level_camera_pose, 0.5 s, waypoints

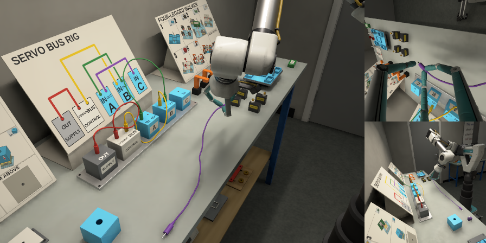R 123 497 790, 8 82 57, -76 42 -49, 21, tips 0 -36 199, 7 1 194, -7 0 194. Base. Camera 610, 0 57 82, 100 1 0
R531624448508582557424542451021t500500500i500500500m500500500 B500500500

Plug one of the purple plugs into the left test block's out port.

R505615448469587539407482467022i485498494m515498494
